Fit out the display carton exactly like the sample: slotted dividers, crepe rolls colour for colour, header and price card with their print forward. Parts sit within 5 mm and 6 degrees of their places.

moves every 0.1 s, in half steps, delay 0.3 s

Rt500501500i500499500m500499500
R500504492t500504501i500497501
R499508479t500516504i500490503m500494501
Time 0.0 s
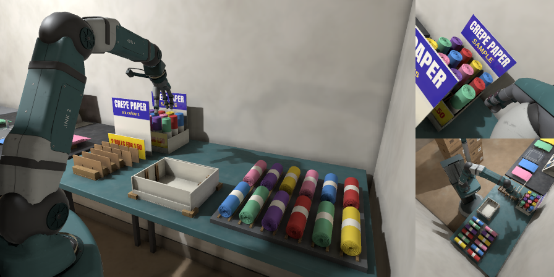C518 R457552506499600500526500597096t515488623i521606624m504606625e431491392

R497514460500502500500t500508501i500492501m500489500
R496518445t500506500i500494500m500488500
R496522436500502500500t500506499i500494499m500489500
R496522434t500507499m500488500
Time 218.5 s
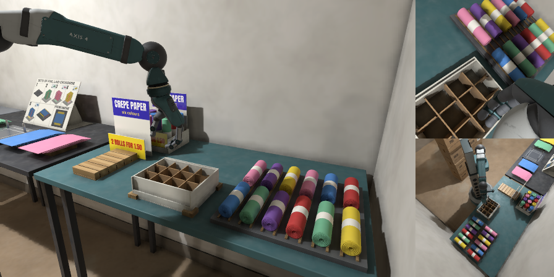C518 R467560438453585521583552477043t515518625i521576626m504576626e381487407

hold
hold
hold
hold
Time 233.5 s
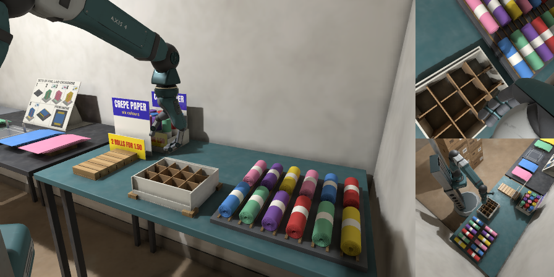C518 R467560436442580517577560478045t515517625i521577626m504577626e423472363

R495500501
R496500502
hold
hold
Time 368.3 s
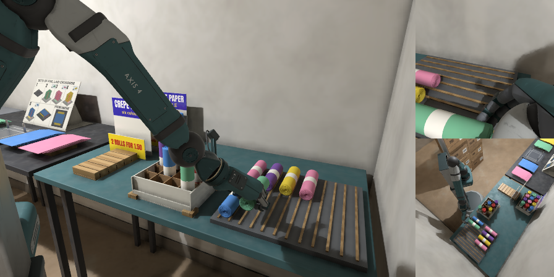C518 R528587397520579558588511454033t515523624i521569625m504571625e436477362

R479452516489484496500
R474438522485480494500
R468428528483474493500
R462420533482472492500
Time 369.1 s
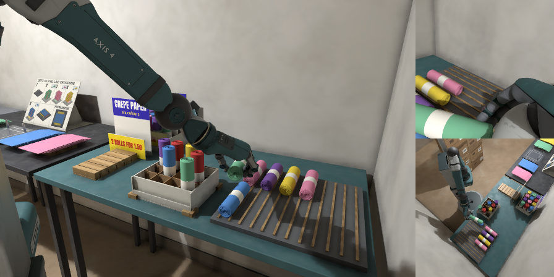C518 R519566404514587548597498477033t515523624i521569625m504571625e420469360

R465440533481470489500
R466450531481470489500
R467456529481470489500
R468462528482472487500
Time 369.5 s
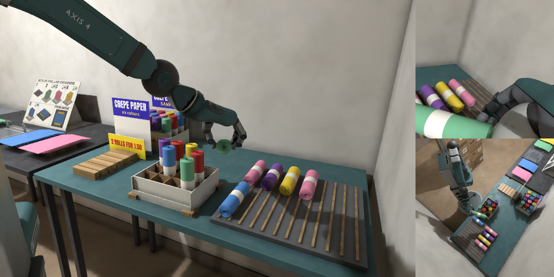C518 R511552410512592538599488499033t515523624i521569625m504571625e407465357

R466466527482470487500
R468468528480470486500
R470470529480470486500
R469474526482472487500
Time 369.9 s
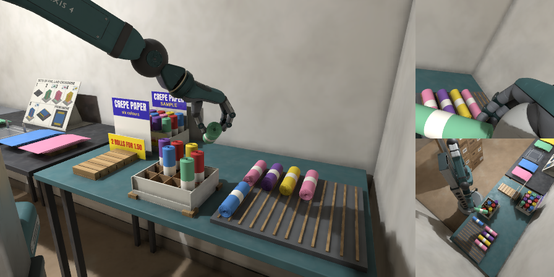C518 R504543415514595527596480522033t515522624i521569625m504571625e400463355

R469476526482472487500
R469478526480472486500
R471480527481470484500
R471480527481472484500
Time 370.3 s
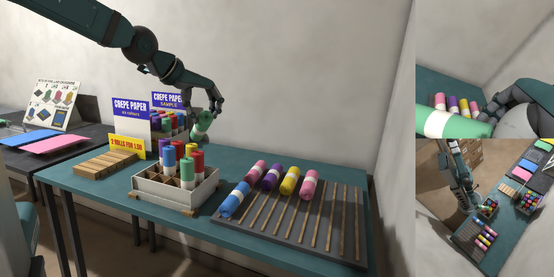C518 R498537419519597516586476545033t515522624i521569625m504571625e395463352

R470484524483472485500
R470484524482472483500
R468486523482472483500
R468486523482472483500
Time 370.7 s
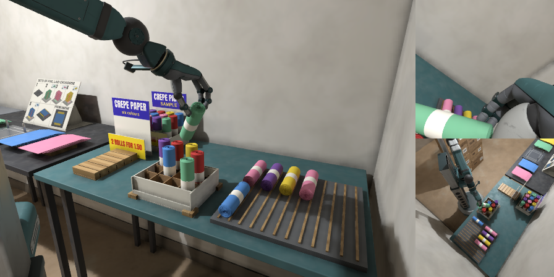C518 R493533424527596507572475565033t515522624i521569625m504571625e391462351

R468488523482472483500
R468488523482472483500
R467490525484472484500
R464490526484472484500
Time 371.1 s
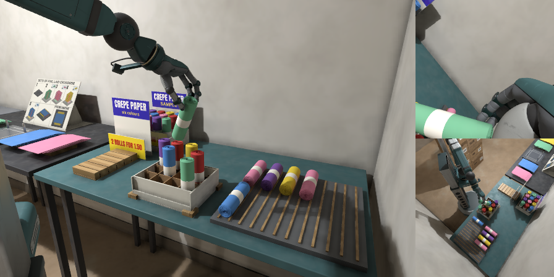C518 R487530428539592502553476581033t515522624i521569625m504571625e388462349

R463490525485472482500
R462492526485470482500
R462494529485470482500
R459494531487470483500
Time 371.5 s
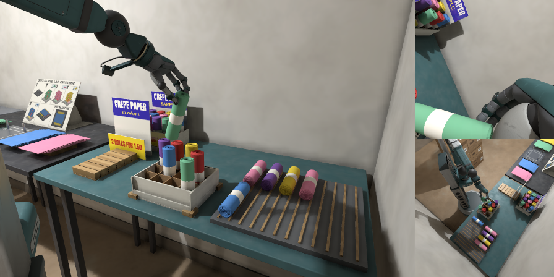C518 R481527432550587500532482593033t515522624i521569625m504571625e386463346

R454496531488470481500
R448498534489470482500
R446502538489470482500
R445506540490470485500t500518495m501493498
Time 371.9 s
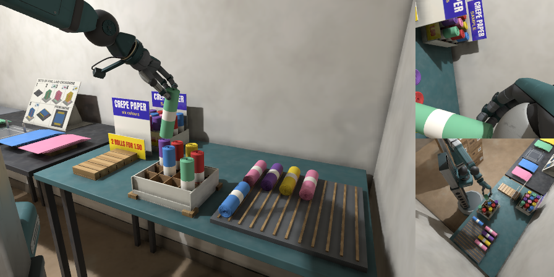C518 R473526438561579503509489599033t515522624i521569625m504571625e385463344

R446510538490472485500
R454516531494476487500
R465522524496482491500
R478534515498490496500
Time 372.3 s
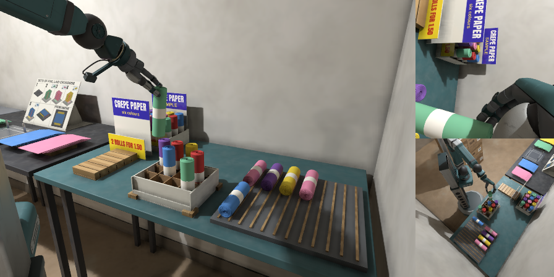C518 R463526446569571511487497599032t515523624i521569625m504571625e384463342

R488544509498494499500
R494560506
R496574502
R498576499
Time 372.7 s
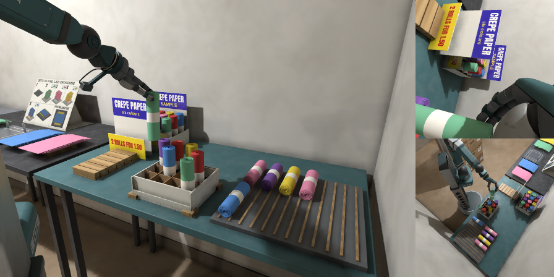C518 R457532450572567517476502597032t514523624i521569625m504571625e386463342

R500568500
R500552500
R500536500
R498516499
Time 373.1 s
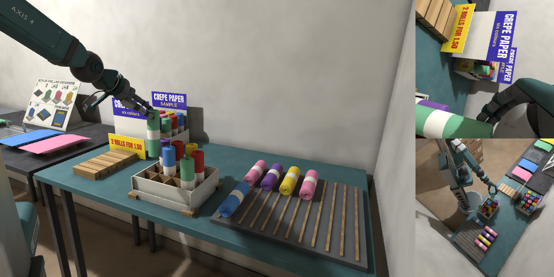C518 R456546450572567517476502597032t514523624i521569625m504571625e389462348

Rt502518496i500490498
R500500500
hold
hold
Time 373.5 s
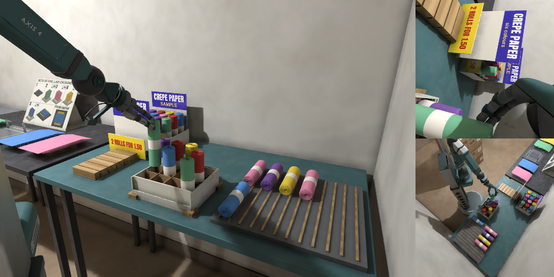C518 R456553450572567517475502597032t514523624i521569625m504571625e392463353

R498500499503500499500
R498504499504500498500
R498508499504500498500
R499510502504500498500
